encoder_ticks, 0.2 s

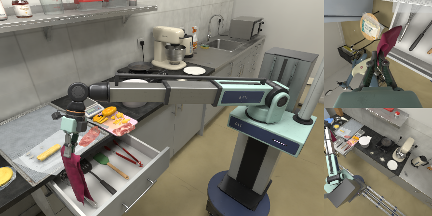R joints 31 99 205 197 24 -80 38, 889 -394 308, 47 18 -87, -81 -31 -50, 3. Torso joints 605. Base. Camera 1038 218 834, -61 -58 -53, -69 73 0
2397,3169,205,197,2316,1140,2480,3,605,0,0,2048

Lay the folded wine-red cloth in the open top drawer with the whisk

2398,3160,204,196,2317,1148,2475,0,605,0,0,2048
